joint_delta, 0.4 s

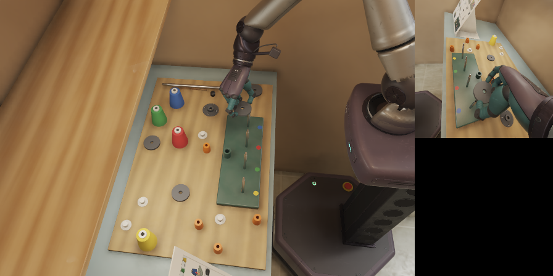R joints 44 44 19 105 34 51 -104, 436 -69 936, -25 18 -95, 57 82 1, 33, tips 17 14 111, 15 79 111, 6 45 63, -10 43 56, -22 42 51. Torso joints 746. Base. Camera 419 578 1758, 11 -54 -83, -99 -13 -5

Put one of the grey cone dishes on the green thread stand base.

R542491499542526470475485t500506499i501495499m500500500r500500500l501499501 B500500500
